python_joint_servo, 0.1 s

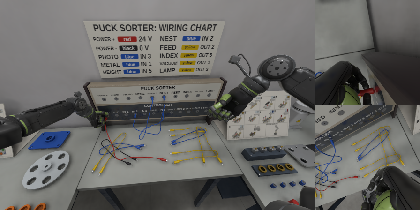R joints 121 90 -95 116 119 -90 106, 351 -298 329, -4 87 -49, 37 -44 -82, 14, tips 17 27 106, 17 67 108, 7 43 74, -10 40 66, -21 40 59. L joints 94 23 -114 56 111 -49 131, 688 116 133, 37 -77 -51, -6 -57 82, 0, tips 15 -35 106, 19 -56 108, 6 -45 63, -10 -43 56, -22 -42 51. Torso joints 470. Base. Head -17 36. Camera 106 -27 605, 77 -24 -59, -29 -96 0
right.servo_j([2.114, 1.563, -1.659, 2.025, 2.073, -1.571, 1.848])
right.gripper.move(0.014)
right.move_thumb(0.017, 0.027, 0.106)
right.move_index(0.017, 0.067, 0.108)
right.move_middle(0.007, 0.043, 0.074)
right.move_ring(-0.010, 0.040, 0.066)
right.move_little(-0.021, 0.040, 0.059)
left.servo_j([1.641, 0.405, -1.983, 0.977, 1.945, -0.855, 2.284])
left.gripper.move(0.000)
left.move_thumb(0.015, -0.035, 0.106)
left.move_index(0.019, -0.056, 0.108)
left.move_middle(0.006, -0.045, 0.063)
left.move_ring(-0.010, -0.043, 0.056)
left.move_little(-0.022, -0.042, 0.051)
torso.move(0.470)
base.move(0.000, 0.000, 0.000)
head.move(-0.297, 0.627)

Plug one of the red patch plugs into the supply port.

right.move_thumb(0.017, 0.026, 0.106)
right.move_middle(0.007, 0.044, 0.073)
right.move_ring(-0.010, 0.040, 0.065)
left.servo_j([1.639, 0.402, -1.979, 0.965, 1.948, -0.859, 2.276])
left.move_thumb(0.016, -0.040, 0.104)
left.move_index(0.020, -0.051, 0.106)
